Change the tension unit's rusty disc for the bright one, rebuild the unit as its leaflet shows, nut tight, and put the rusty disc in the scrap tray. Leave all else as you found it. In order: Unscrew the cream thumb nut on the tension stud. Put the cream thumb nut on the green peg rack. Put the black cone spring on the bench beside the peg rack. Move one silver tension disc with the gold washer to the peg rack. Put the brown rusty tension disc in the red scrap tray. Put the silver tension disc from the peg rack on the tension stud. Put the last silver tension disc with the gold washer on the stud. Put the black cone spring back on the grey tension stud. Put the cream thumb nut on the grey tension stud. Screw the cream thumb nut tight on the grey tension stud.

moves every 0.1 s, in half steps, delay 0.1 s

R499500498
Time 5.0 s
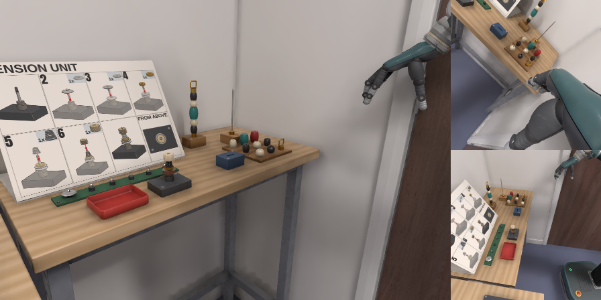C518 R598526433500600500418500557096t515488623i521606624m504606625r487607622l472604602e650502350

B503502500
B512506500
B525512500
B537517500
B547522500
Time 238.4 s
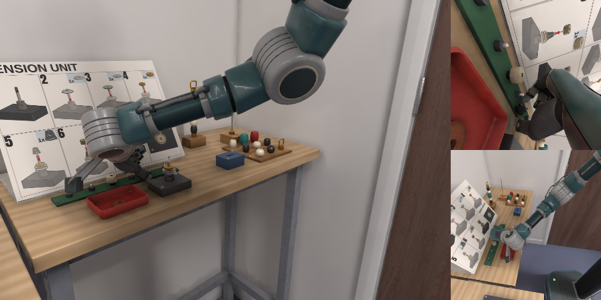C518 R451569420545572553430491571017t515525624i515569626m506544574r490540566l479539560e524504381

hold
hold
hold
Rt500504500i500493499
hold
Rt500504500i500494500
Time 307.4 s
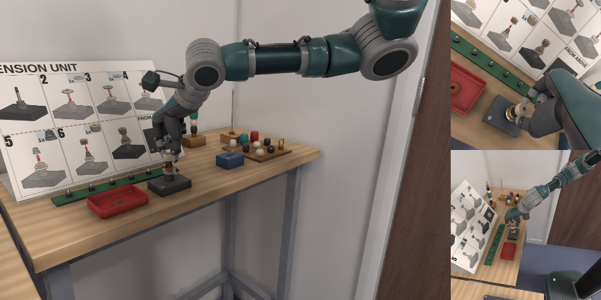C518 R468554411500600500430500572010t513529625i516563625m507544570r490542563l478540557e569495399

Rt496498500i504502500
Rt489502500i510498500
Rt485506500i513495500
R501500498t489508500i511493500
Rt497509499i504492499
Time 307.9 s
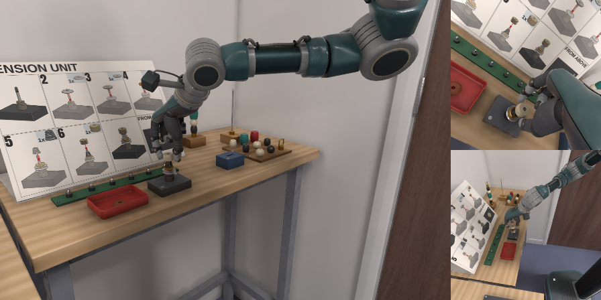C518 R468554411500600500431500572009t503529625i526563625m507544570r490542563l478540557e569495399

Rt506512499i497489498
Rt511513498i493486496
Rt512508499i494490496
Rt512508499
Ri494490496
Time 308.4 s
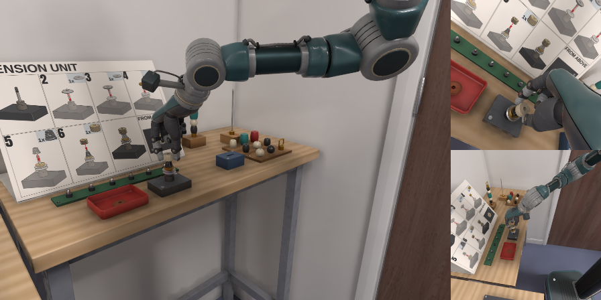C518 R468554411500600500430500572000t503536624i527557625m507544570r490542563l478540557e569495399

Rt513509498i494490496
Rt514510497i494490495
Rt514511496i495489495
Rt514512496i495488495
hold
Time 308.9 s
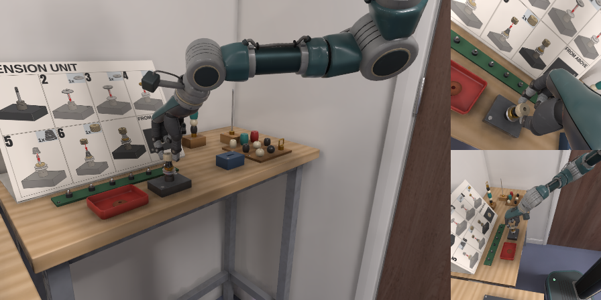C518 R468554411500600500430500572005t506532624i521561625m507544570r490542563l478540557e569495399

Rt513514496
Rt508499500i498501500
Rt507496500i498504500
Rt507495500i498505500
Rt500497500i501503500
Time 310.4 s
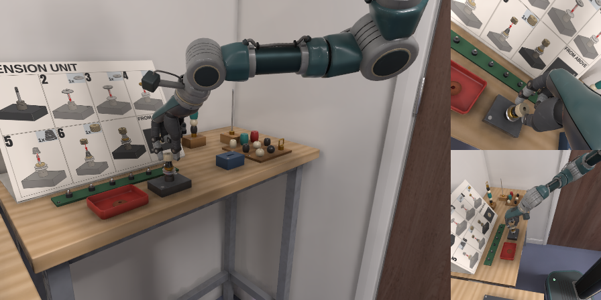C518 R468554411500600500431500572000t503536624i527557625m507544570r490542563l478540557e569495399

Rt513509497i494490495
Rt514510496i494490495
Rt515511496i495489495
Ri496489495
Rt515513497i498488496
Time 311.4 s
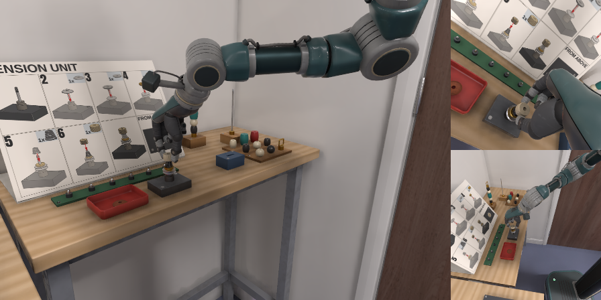C518 R468554411500600500430500572012t514528624i515565625m507544570r490542563l478540557e569495399

Rt488502500i511497500
Rt485506500i513494500
Rt490508500i509493500
Rt499510500i502491499
Rt508513499i496488497
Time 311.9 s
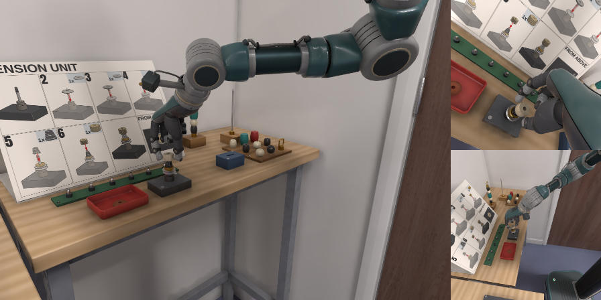C518 R468554411500600500431500572005t500532625i529560625m507544570r490542563l478540557e569495399

Rt511513498i493486496
Rt512508499i494490497
hold
Rt513508498i495491495
Ri494490495
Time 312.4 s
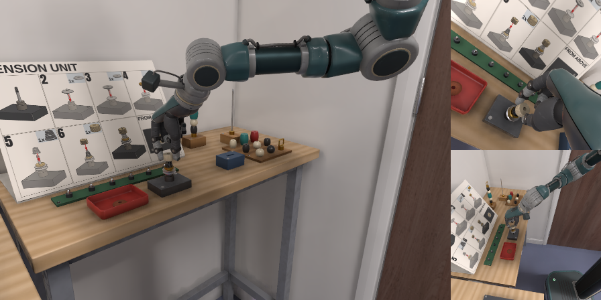C518 R468554411500600500430500572000t503536624i526557626m507544570r490542563l478540557e569495399

Rt514509497i494490495
Rt515510497i494490496
Rt516511496i495489495
R504498499500502500500
Ri498488496
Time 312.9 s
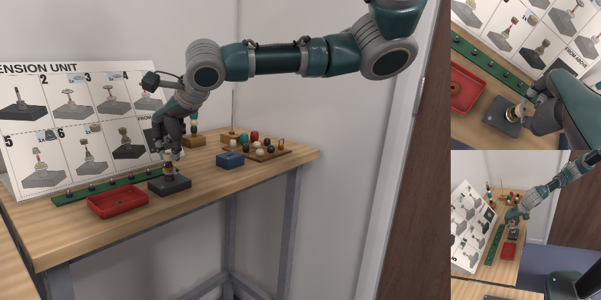C518 R468554412500600500430500572004t505534623i518560625m507544570r490542563l478540557e569495399

Rt510510498i500489497
Rt510502500i499497499
Rt510494501i499504500
Rt508492501i499506500
hold
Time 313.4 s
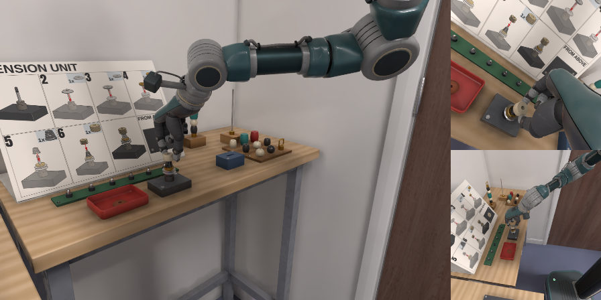C518 R469554412500600500431500572009t512530624i515564625m507544570r490542563l478540557e569495399

Rt501497500
Rt499499500
Rt499500500
Rt500501500m500500501
Rt500501500m499500502r500500502l501499502
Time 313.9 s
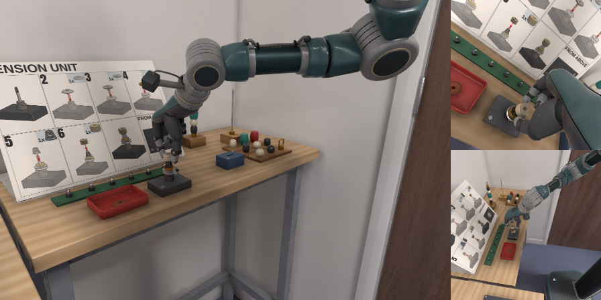C518 R468554411499600500431500572015t515526624i515567625m507544570r490542563l478540557e569495399

Rr499500502l501499503
Rt500498500i500502500m499500502
R499500498m500500502r500499501
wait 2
R501500498r500499501
R501502498
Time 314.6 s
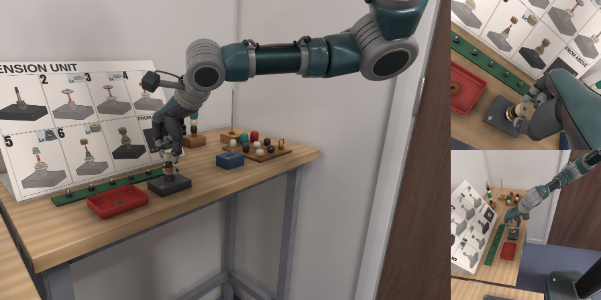C518 R468554411499600500431500572017t515525624i515569625m506544574r490541565l479539560e569495399

hold
hold
R499500496
hold
R499502498
hold
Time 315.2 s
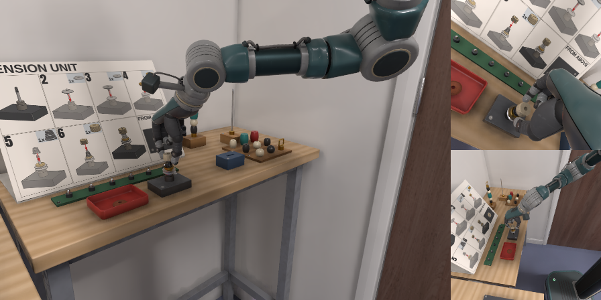C518 R468555411499600500431500572017t515525624i515569625m506544574r490540566l479539560e569496399

R501500498
R501500496
R503500497
hold
R501500498
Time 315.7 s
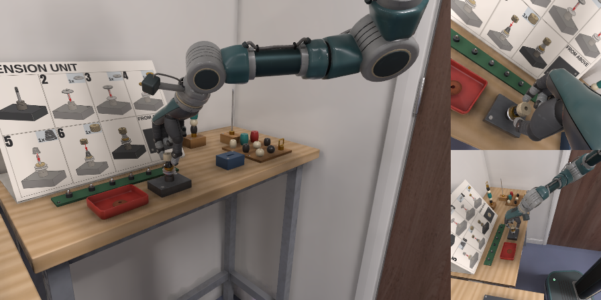C518 R468555411499600500431500572017t515525624i515569625m506544574r490540566l479539560e569496399

hold
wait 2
R501496498
hold
R501494498
R499494496
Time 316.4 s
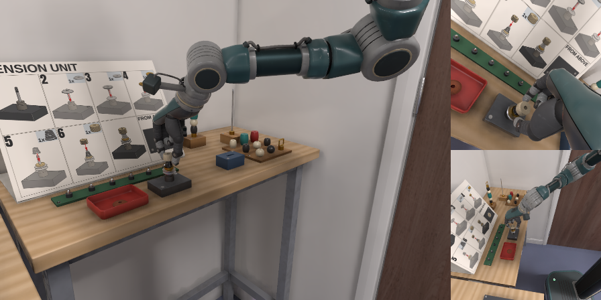C518 R469555411499600500431500572017t515525624i515569625m506544574r490540566l479539560e569496399

hold
R499496496
hold
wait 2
Rt500504500i500495500
hold
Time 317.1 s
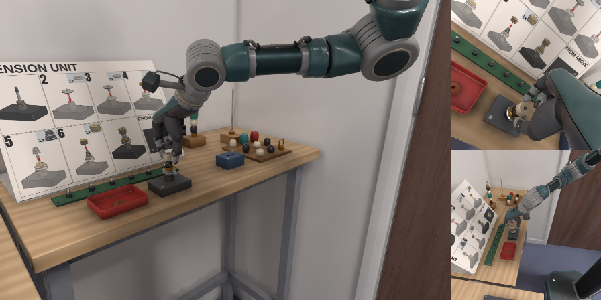C518 R468554411499600500431500572017t515525624i515569625m506544574r490540566l479539560e569496399

Rt500504500i500495500
Rt500504500i500495500
Ri500499500
Rt500501500i500497499
Rt501505499i501493498m500499499r500500499l500500499
Rt501510497i502488496m500500497r500500497l500500497
Rt501512496i502487496
Rt501512496i502487496m500500497r500500497l501500497
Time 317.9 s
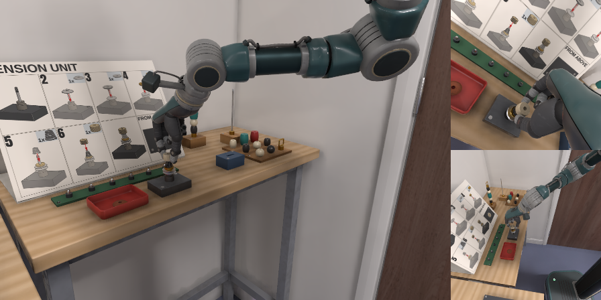C518 R468554411499600500431500572009t515530624i515563625m506544573r490540565l479539559e569496399

Rt501512497m500500497r500500497l501501498
Rm500500497l501501498
Rm500500497r500500497l500500498
hold
Rm500500497r500501497l500500498
hold
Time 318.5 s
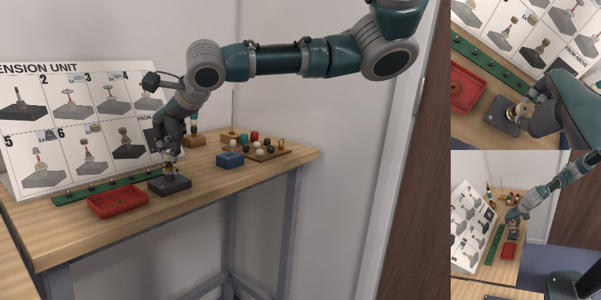C518 R468554411499600500431500572009t515530624i516563625m507544567r490540559l479540554e569496399

hold
Rm500500497r500501498l500501498
hold
hold
Rm500501499r499501499l500501499
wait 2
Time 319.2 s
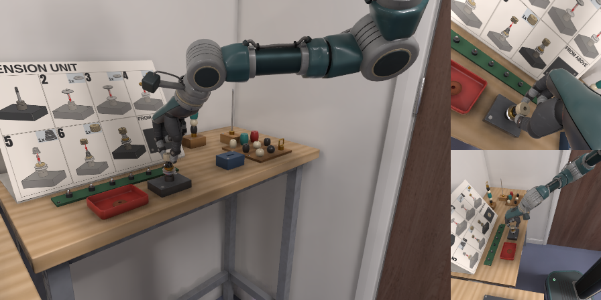C518 R468554411499600500431500572009t515530624i516563625m507545562r490542556l478542551e569496399

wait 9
R501498498500506500500
R501498498500518500500
R499498496500530500500
R499498496500534500500
R501498496500534500500t502510497i501489497r500501500
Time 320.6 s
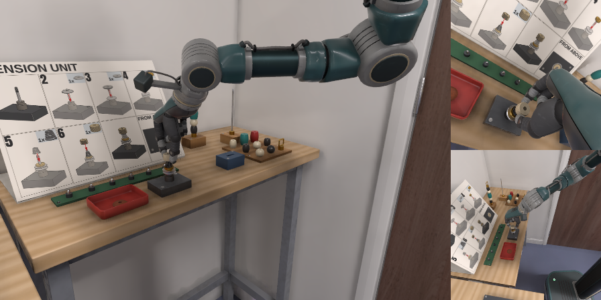C518 R468554411499600499441500581009t514530624i516563625m507545562r490542556l478542551e567498397

R501498498500534500500t503511497i502488497
R501498498500534500500t504512497i502487496
R501498498502534499500
R501498498501534498500i501488496
R501498498499534498500
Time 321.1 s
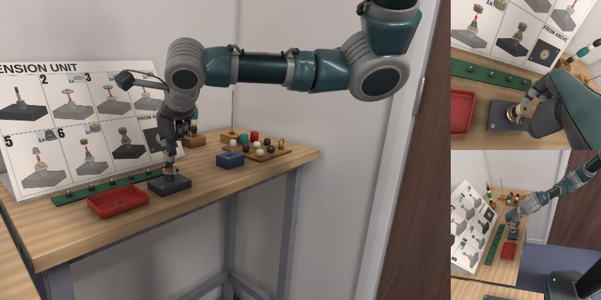C518 R468554411499600500467500594008t512531624i517562625m507545562r490543556l478542551e562504390

R501498498500534500500
R499498498500534500500t508512497
R499498498500528500500
R499498498500520500500
R501498498500500500500t510512497
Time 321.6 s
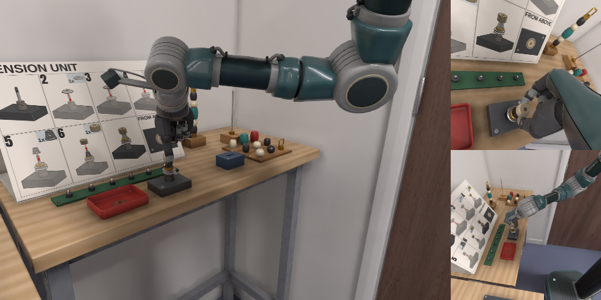C518 R468554411499600499493501600008t510531624i517561625m507545562r490543556l478542551e555508384

hold
Rt512512497i500490497
hold
hold
R501498498500500500500t510511497i501491497
Rt504505499i500496499
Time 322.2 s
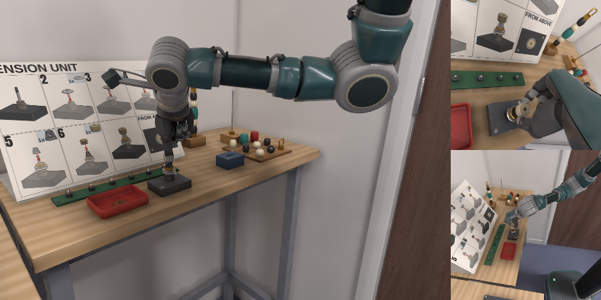C518 R468554411499600499491501600008t511530624i516562625m507545562r490543556l478542551e555508384

Rt499500500i501500500
Rt500499500i500501500
Rt501498500i500502500
R499500496t501498500i499502500
Rt501496500i500503500
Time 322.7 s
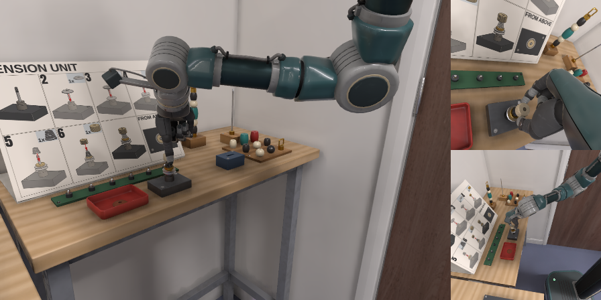C518 R468554411499600499491501600012t511528624i516564625m507545562r490543556l478542551e555508384

Rt500497500i500503500
Rt501498500m500499502r500499502l500499501
Rt502499500i499502500m500498507r500498503l500498504
Rt503500500m500498507r500498507l501497504
Rt503500500i499501500m500499507r500500505l501499505
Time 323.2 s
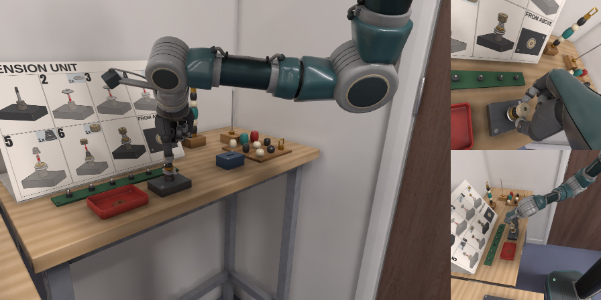C518 R468554411499600499491501600016t512525624i516567625m507543567r490542558l478540553e555508384

Rm500500505r500499503
Rm500501504r500500502l500500503
Rm500500502r500500502
Rm499501502r500500502l500500502
Rr500500502
Rl501500501
Rr500499501
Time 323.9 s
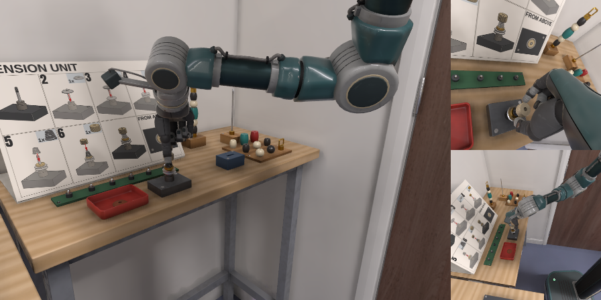C518 R468554411499600499491501600016t514525624i515568625m506544574r490541565l478539559e555508384

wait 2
R501498498500492500500
R501498498500470500500
R501498498500446500500
R501498498502434501500
R501500498501432502500
